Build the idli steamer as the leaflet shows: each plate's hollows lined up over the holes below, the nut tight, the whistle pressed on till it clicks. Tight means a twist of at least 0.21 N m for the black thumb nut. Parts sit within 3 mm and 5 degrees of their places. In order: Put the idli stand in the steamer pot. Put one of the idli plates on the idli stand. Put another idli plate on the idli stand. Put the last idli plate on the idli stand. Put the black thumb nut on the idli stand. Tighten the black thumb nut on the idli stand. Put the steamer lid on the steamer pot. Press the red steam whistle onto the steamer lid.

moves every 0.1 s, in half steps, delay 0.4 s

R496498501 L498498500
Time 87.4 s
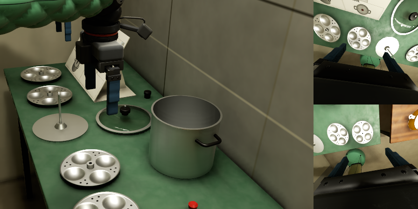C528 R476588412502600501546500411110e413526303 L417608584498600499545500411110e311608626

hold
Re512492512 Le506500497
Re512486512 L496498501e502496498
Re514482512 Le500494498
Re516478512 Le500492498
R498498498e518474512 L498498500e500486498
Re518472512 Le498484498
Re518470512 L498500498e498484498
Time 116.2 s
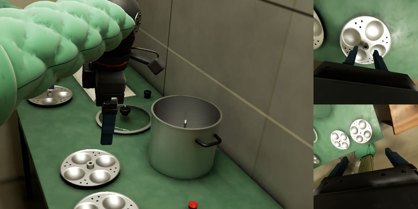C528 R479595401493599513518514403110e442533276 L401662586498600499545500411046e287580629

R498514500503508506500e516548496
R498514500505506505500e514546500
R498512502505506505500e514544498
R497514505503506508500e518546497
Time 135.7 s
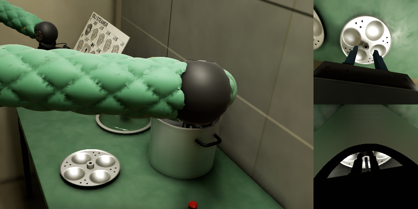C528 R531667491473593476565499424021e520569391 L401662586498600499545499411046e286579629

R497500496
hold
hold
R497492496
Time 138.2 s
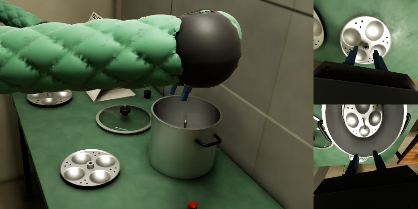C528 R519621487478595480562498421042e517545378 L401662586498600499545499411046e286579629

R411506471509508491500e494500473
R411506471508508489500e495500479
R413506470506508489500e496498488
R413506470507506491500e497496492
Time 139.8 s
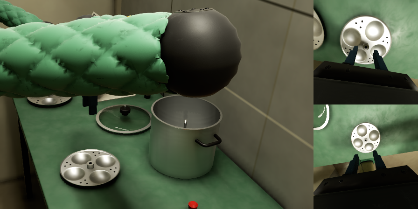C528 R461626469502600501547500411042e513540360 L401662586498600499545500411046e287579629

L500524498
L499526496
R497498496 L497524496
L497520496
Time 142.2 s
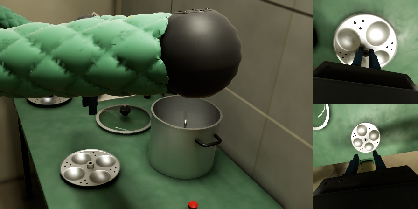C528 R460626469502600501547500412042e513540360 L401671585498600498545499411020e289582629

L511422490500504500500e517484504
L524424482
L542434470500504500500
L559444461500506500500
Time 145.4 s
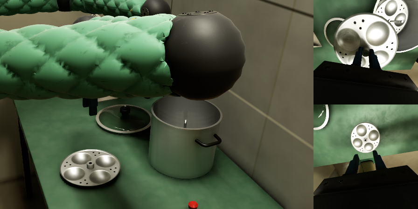C528 R461626469502600501547500412042e513540360 L504618514497600499515500401020e413576603

L556498455500506498500
L545500465
L531506475500502498500
L518512485
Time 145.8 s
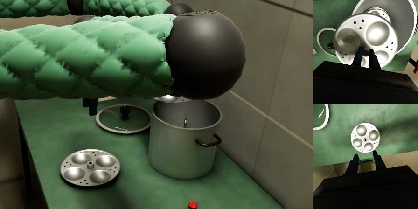C528 R461626469502600501547500412042e513540360 L518618503497600499511500401020e428575589

L509518493
L505522493
L501526496
L498530500
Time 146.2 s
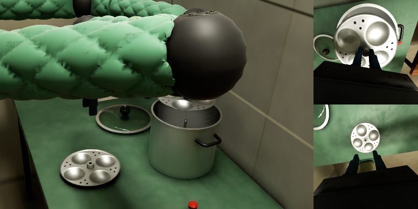C528 R461626469502600501547500412042e513540361 L530620494498600499507500400020e436575579

L496532503
L496528501
L498520500
L498512500
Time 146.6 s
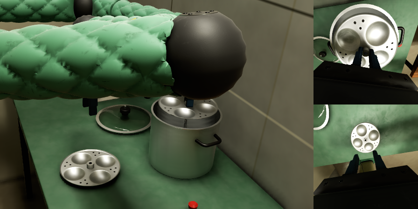C528 R461626469502600501547500412042e513540361 L531626493498600499507499400020e437578577

L496504501
hold
hold
hold
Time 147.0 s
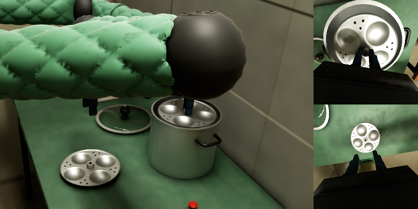C528 R461626469502600501547500412042e513540361 L531632493498600499507499400020e437581577

hold
L496496503
hold
L496496503
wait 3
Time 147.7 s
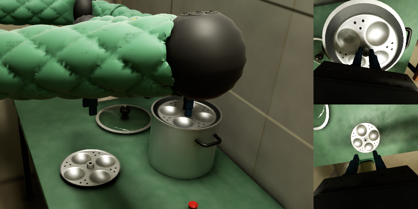C528 R461626469502600501547500412042e513540361 L531633493498600499507499400020e437582577

L496498501
L498500500502502502500
L498504502
L498504500500500500500
L496506501
L496504501
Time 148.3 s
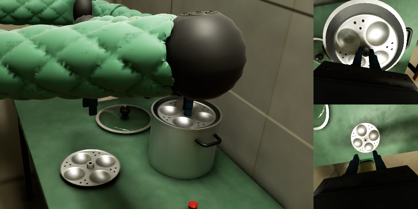C528 R461626469502600501547500412042e513540361 L531633493498600499507499400020e437582577

L496504501
L498506500
L498506500
L498504500
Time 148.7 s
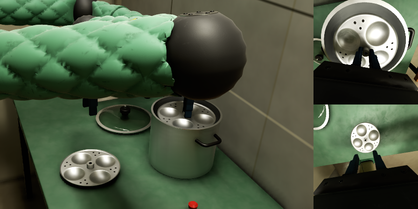C528 R461626469502600501547500412042e513540361 L531634493497600500507500400020e437583577

hold
L496498501
hold
hold
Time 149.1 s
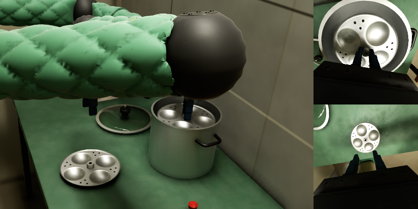C528 R461626469502600501547500412042e513540361 L531636493497600500507500400020e437584576

L496502501
L498510500
L498518500
L496524501
L496526501
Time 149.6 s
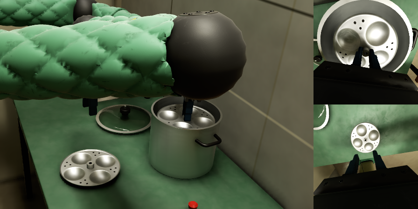C528 R461626469502600501547500412042e513540361 L531637493497600500507500400020e437584576

L498524500
L498524500
L496524501
L496526501
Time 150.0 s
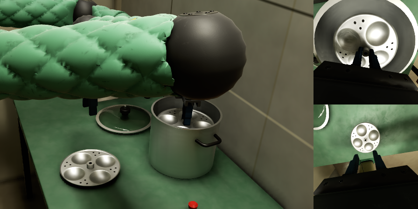C528 R461626469502600501547500412042e513540361 L531642493497600500507500400020e437586576

L498526500
L498524502
L498524502
L498518502
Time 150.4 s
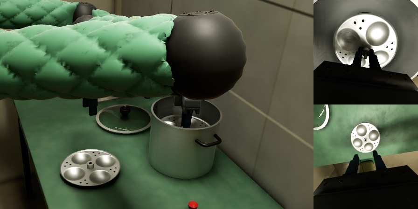C528 R461626469502600501547500412042e513540361 L531647493497600500507500400020e436589576

L496514501
L496510501
L496508501
L498506500
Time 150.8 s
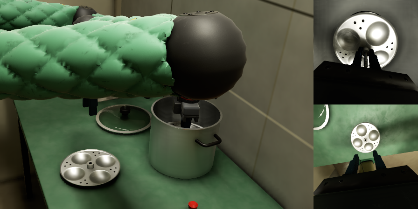C528 R461626469502600501547500412042e513540361 L531654493497600500507500400020e436592575

L498504500
hold
hold
L496498501500500500522
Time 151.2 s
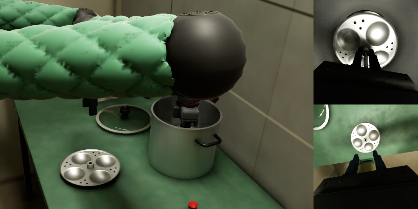C528 R461626469502600501547500412042e513540361 L531658493497600500507500400020e436594575

hold
hold
hold
L498496500
hold
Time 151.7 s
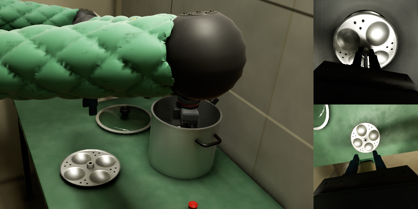C528 R461626469502600501547500412042e513540361 L531659493498600500507500400020e436595575

hold
L498488500
L498476500
L496458501
L496446501
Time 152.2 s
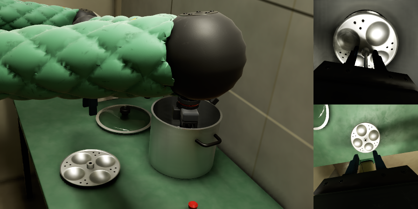C528 R461626469502600501547500412042e513540361 L531659493497600500507500400042e436595575

L498434500
L496428501
L496430501
L496428501
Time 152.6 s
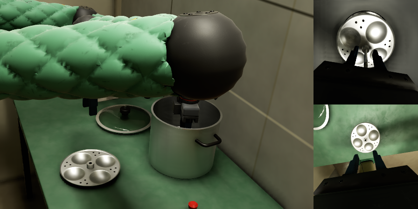C528 R461626469502600501547500412042e513540361 L531653493497600500507500400042e436592575

L496426501
L496422503
L489424508
L478430515500498500500
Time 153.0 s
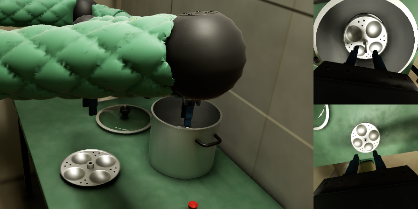C528 R461626469502600501547500412042e513540361 L531638493498600500507500400042e437585577

L454458531500494500500
L430488545500490500500
L419502554500490500500e446524562
L417506555500490500500e444524561
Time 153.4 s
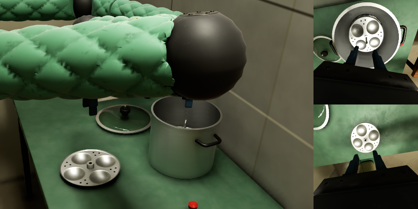C528 R461626469502600501547500412042e513540361 L530622494498600500507500400042e437576578

L415508555500488502500
L415506555500488502500
L415506555498490500500
L415510555498490500500
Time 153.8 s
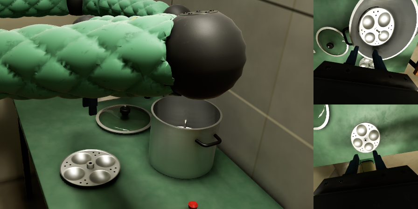C528 R461626469502600501547500412042e513540361 L515620504498600500514500401042e427576590

L415510557500488502500
L415510557500488502500
L415510557500488500500
L415508557500490500500
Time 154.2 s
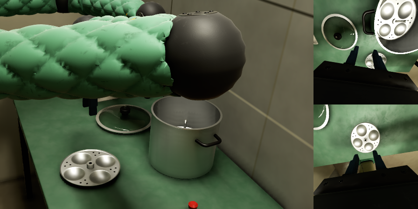C528 R461626469502600501547500411042e513540360 L497622516499600499522500402042e412578604

L415506557500490502500
L415508557500488502500
L415508555500488500500
L413508555500490500500e400500537
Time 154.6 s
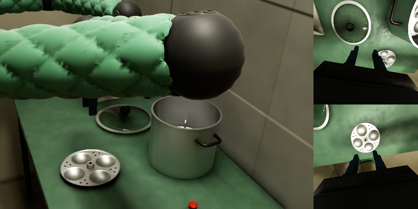C528 R461626469502600501547500412042e513540360 L478624529499600499531500405042e393580617

L417506555500490502500
L419506554500488502500
L419506552500488500500
L419506552500490500500
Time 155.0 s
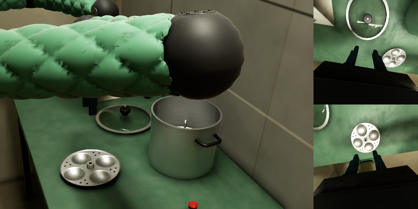C528 R461626469502600501547500412042e513540360 L460627541499600499539500408042e372581626

L415508555500490502500
L417508557500490502500
L424508560500490500500e389486504
L430512563500490500500
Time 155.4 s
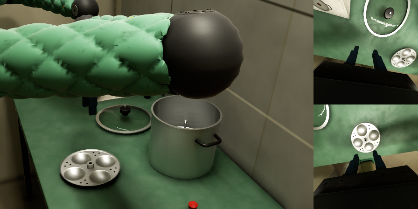C528 R460626469502600501547500412042e513540360 L442628553499600499546500411042e349581633

L439516570500492500500
L445518577500492502500
L447520579500492502500
L449520576500494500500
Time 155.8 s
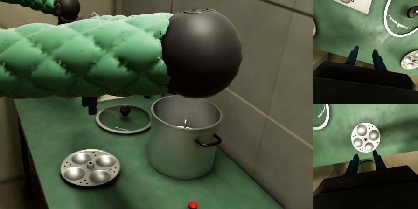C528 R460626469502600501547500412042e513540360 L425631566499600499553499415042e322579635

L445520579502494500500
L447518577502492500500
R499504496 L445518579500492500500
R500512498 L447518579500494500500
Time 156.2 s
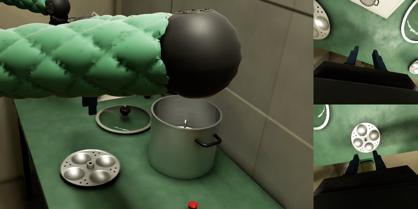C528 R460626469502600501547500412042e513541360 L414635581498600498557499418042e299577632

R500528498 L445520581502494500500
R500542498 L447520579502492500500
R500556498e512532514 L447518579500492500500
R499568496e511536521 L447518577500494500500
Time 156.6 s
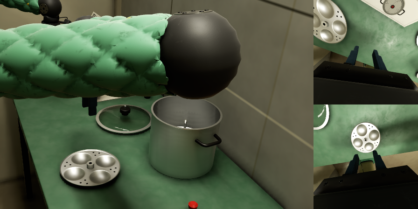C528 R460626469502600501547500412042e513541360 L402640599499600498562499421042e280574627

R499578496e512542525 L449518578502494500500
R499582496 L449520578502492502500
R500578498 L455528567
R500572498 L467540547500496500500
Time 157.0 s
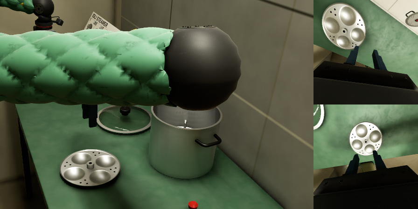C528 R460638469502600501547500412042e514546362 L389646620499600498566499425042e266570621

R499562496 L482550527
R499546496e504528516 L493552505502498500500
R498530498e504514516 L498538498
R498516498 L499520496
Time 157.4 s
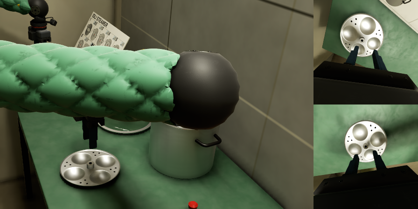C528 R460653469502600501547500412042e517556366 L379651634498600498569500428042e259567617

L497508496
R500500498
R500498498
hold
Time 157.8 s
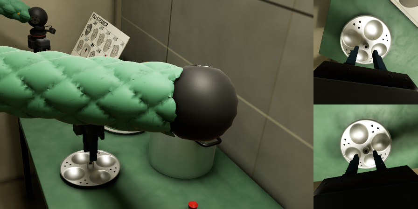C528 R461665469502600501547500412042e517563368 L377662638499600498570500429042e259567617

hold
hold
R500498498 L501496496
L503496495
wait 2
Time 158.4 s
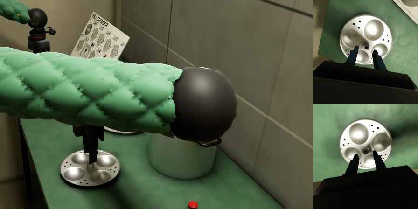C528 R460666469502600501547500412042e518564368 L377663638499600498570500429042e260568618

hold
R500504498 L498502498
R500512498 L500508498
R500518498 L499516496
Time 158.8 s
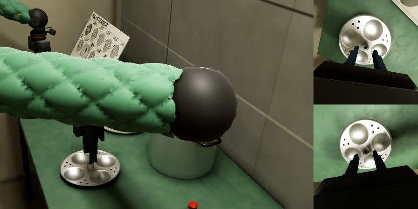C528 R461666469502600501547500412042e518564368 L377663637499600498570500429042e260568618

R500522498 L499520496
R499522496 L500522498
R499522496 L500522498
R500518498 L500516498
R500512498 L500510498
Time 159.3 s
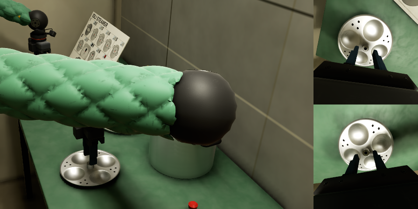C528 R461669469502600501547500412042e518566369 L377666637499600498570500429042e261568618

R500506498 L500504498
hold
L498496498
R499498496500500500460 L498496498500500500460
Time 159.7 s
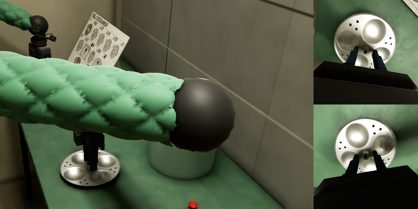C528 R461674469502600501547500412042e518569370 L377671637499600498570500429042e262569619

R500498498500500500460 L500496498500500500460
R500498498500500500460 L500496498500500500460
R500498498500500500475 L500496498500500500460
hold
hold
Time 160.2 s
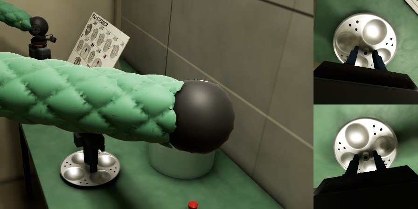C528 R461675469502600501547500412042e518570370 L377672637499600498570500429042e263569619

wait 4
R498492498
R498482498
R500468498
R500454498500502500500e500472498
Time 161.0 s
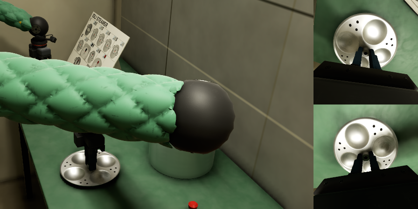C528 R461675469502600501547500411021e518570370 L377672637499600498570500429021e263569619

R500438498e499460494
R499424496500502500500e497452490
R506414497e494452485
R508406501500502500500e493448483
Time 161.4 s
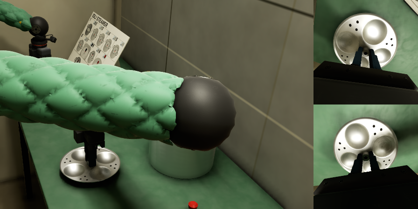C528 R461671469502600501547500411021e518568369 L377672637499600498570500429021e263569619

R514408502500504500500e491448483
R521408505500506500500e490448487
R525412506e490454487
R529412508500504500500e490458485
